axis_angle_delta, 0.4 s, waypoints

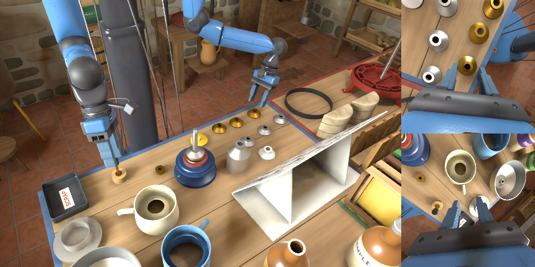R 455 -253 223, 34 -3 -94, 82 -48 31, 39. L 312 378 65, 9 -34 -94, -97 -25 0, 47. Base. Camera 987 -316 776, -61 38 -69, 52 85 1

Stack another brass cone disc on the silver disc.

right position: 0.0 0.0 0.0
left position: 0.0 0.0 -3.2; rotation: 0.43 0.89 0.17 0.4
base: 0.0 0.0 0.0
